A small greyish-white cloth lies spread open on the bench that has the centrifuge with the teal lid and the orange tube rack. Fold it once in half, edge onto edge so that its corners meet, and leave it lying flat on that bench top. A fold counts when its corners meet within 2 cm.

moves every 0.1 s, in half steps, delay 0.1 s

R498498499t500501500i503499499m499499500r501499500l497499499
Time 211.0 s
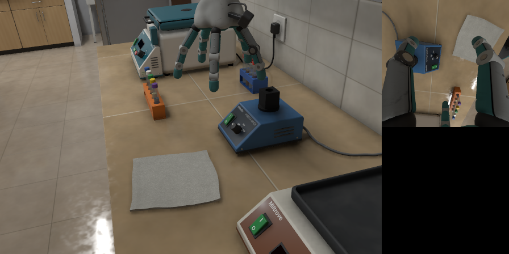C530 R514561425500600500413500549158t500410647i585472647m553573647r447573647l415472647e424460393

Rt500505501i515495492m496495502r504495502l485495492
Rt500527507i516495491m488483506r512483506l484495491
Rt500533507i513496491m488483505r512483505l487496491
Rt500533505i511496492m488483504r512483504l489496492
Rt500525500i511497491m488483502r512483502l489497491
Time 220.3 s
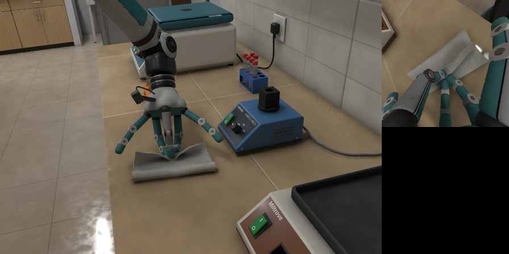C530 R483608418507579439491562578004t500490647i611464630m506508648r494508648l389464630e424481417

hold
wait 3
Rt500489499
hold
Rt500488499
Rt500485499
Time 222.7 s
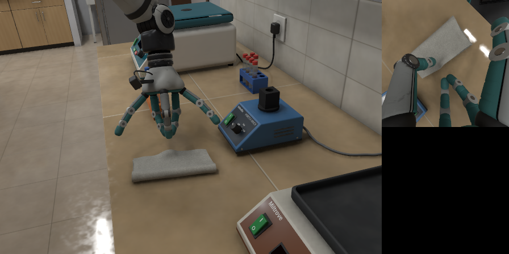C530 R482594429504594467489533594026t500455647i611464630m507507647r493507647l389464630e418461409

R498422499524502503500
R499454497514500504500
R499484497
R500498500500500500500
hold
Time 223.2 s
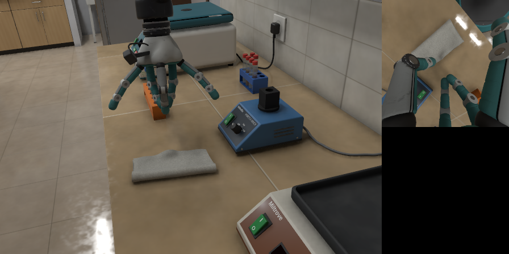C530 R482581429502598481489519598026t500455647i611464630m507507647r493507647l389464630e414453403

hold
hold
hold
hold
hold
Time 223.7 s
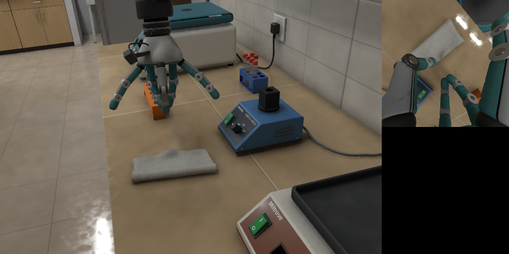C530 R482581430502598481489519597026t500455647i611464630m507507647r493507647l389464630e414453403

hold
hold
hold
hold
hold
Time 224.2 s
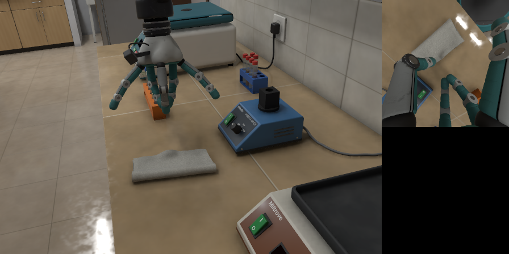C530 R482581430502598481489519597026t500455647i611464630m507507647r493507647l389464630e414453403

done
